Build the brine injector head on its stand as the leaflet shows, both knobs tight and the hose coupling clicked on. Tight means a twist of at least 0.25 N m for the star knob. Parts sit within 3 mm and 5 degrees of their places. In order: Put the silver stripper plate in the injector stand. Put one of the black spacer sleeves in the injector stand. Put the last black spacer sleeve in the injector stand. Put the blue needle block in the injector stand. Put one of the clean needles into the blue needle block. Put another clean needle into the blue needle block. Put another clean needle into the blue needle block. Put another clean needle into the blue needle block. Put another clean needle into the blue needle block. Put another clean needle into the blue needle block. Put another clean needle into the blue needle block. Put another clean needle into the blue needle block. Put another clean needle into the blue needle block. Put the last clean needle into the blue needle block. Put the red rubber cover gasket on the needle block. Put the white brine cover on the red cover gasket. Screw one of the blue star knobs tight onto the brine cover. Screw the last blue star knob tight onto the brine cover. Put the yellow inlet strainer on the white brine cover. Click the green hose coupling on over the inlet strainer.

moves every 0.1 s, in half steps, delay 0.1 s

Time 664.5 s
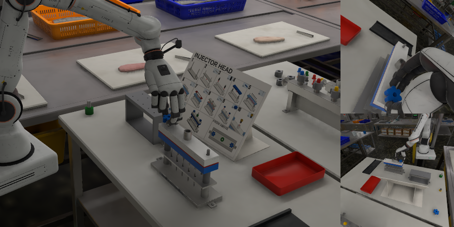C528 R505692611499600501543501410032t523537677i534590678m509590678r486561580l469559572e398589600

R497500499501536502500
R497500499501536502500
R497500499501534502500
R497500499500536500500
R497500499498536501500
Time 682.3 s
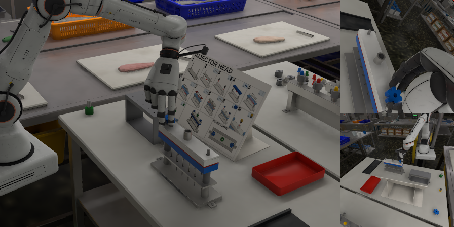C528 R506692611500600501475501403032t521536677i534589679m509590678r485561580l469559572e417597607

R497498499500536500500
R497498499500536500500
R497498499500536500500
R497498499503536501500
R497498499503530501500
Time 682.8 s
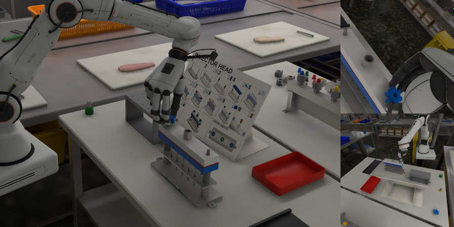C528 R506692611500600501444501417032t520536677i534589679m509590678r485561580l469559572e425602607

R499498498500520500500
R499498498500510500500
hold
hold
Rt503511498i498492498m500496499
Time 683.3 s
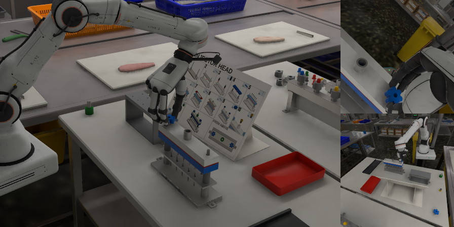C528 R506692611500600501430501428032t520536677i534589679m509590678r485561580l469559572e429605607

Rt501503500i500498500m500499500l500501500
Rt500499500i500501500m500501500l500500501
Rt500499500i500501500m500501500l500499500
Rt500498500i500502500m500502500l501499500
Rt500498500i500502500m500503500l501500500
Rt501494499i500509499m500508499r500499502l501500502
Rt501490500i499515499m500513500r500500505l501498505
Rt501492500m500511500r500498505l502496506
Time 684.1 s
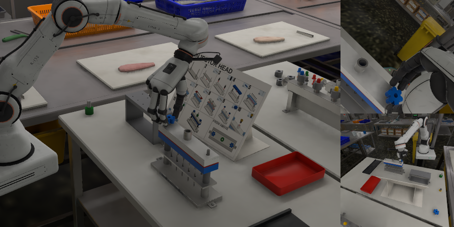C528 R506692611500600501431501428045t520531677i534596679m509597678r485560581l469559574e429605607

Rt501498500r501497509l501498507
Rr500498507
Rr500501505l500500504
Rr500500503
Rl500500502
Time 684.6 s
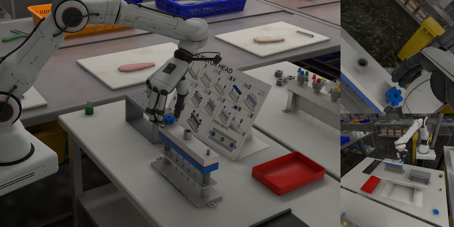C528 R506692611500600501431501428058t521527676i534606678m509606678r486558591l469556582e429605607

Rr500499502l501500502
hold
Rr500500501
R498498501500498500500
R498498501500492500500
R498498501500484500500
R497498499500474500500
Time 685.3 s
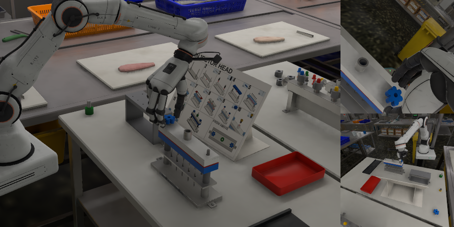C528 R506693611500600501433501426058t521527676i534606678m509606678r486557594l470556584e428605607

R497498499499466498500
R498496501499464498500
R498496501500464500500
R499498498500464500500
R499496496499464498500
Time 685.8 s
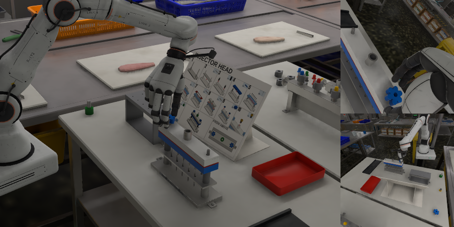C528 R506693611499600501458501409058t521527676i534606678m509606678r486557594l470556584e422600607

R497496499499464498500
R498498501500464500500
R498498501500464500500
R497498499499464498500
R497498499499464498500
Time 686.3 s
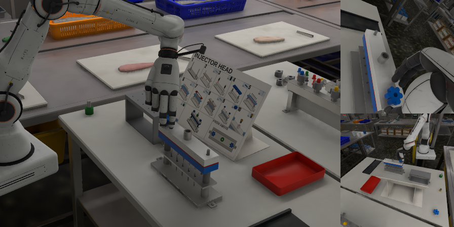C528 R506693611498600501492501400058t521527676i534606678m509606678r486557594l470556584e413595606

R497498499502464499500
R497498499502464499500
R497496499499464498500
R500496500499464498500
R500498500499464498500
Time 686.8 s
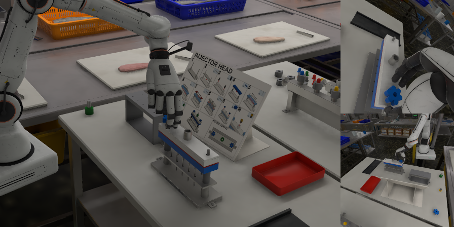C528 R505693611498600501527501404058t521527676i534606678m509606678r486557594l470556584e404591602

R499498498499464498500
R497498499502464499500
R497498499502464499500
R499498498499464498500
R497496499499464498500
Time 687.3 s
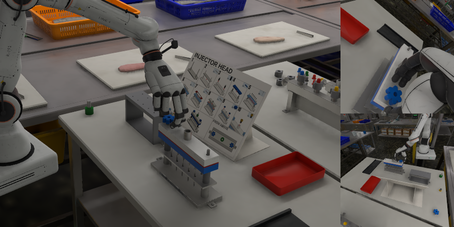C528 R505693611498600500559501419058t521527676i534606678m509606678r486557594l470556584e395587598

R498496501502464499500
R498498501502464499500
R499498498501464497500
R499498498501464497500
R499498498502464499500
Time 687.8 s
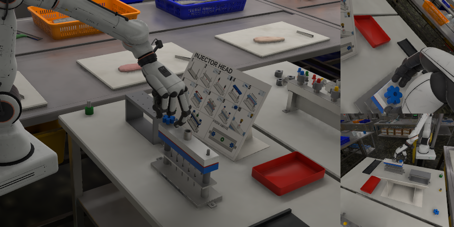C528 R505692611498600500583501445058t521527676i534606678m509606678r486557594l470556584e387586594

R500498500500466500500
R500498500500466500500
R498498501502464499500
R497498499502464499500
R497498499502464499500
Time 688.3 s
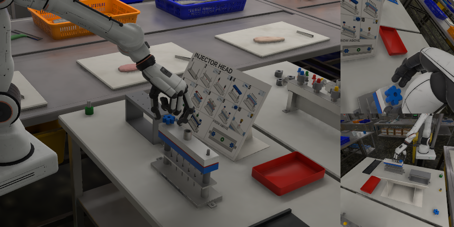C528 R505692611498600499597502477058t521527676i534606678m509606678r486557594l470556584e382585591

R497498499502464499500
R499500498502466499500
R499500498502466499500
R500500500502468499500
R498500501503468501500
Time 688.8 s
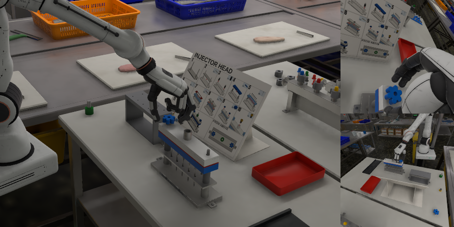C528 R505692611499600498599501511058t521527676i534606678m509606678r486557594l470556584e380585590

R498500501503466501500
R500498500503464501500
R500498500503464501500
R498500501503464501500
R499498503502464499500
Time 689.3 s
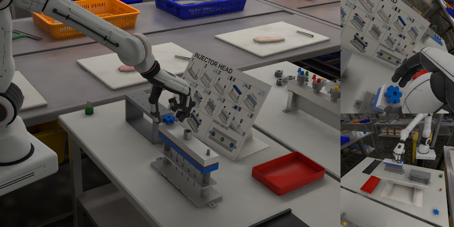C528 R505692610499600498590502543058t521527676i534606678m509606678r486557594l470556584e384585590

R498498501503462501500
R498500501503464501500
R500500500503464501500
R498500501501464502500
R498500501501464502500
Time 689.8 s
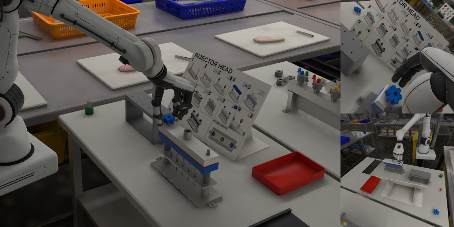C528 R505692610501600498569501572058t521527676i534606678m509606678r486557594l470556584e392586589

R498498501501464502500
R497498499501464502500
R496500501501464502500
R496500501501464502500
R498500501501464504500
